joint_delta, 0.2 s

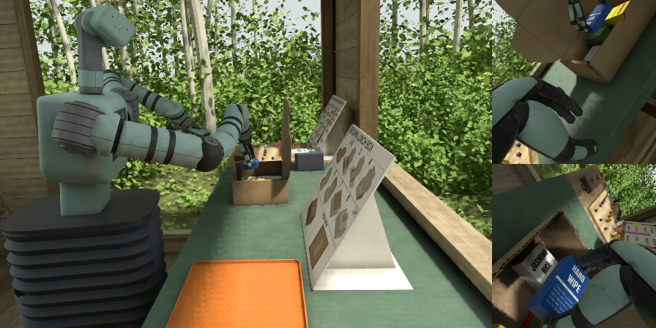R joints 78 3 -51 72 76 -80 13, 491 194 110, 22 -5 -97, 19 98 -1, 70, tips 13 1 105, 17 84 106, 3 83 105. L joints 89 133 -114 127 139 -21 -47, 332 439 112, 16 -7 -99, -89 42 -17, 32, tips 13 -17 105, 17 -62 106, 4 -62 105. Torso joints 248. Base. Camera 363 -1159 434, 8 97 -24, 99 -10 -6

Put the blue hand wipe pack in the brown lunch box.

R565438482360544578395485t501520500i500489502m500492500 L499501501501500500501500t500499500i500500500m500500501
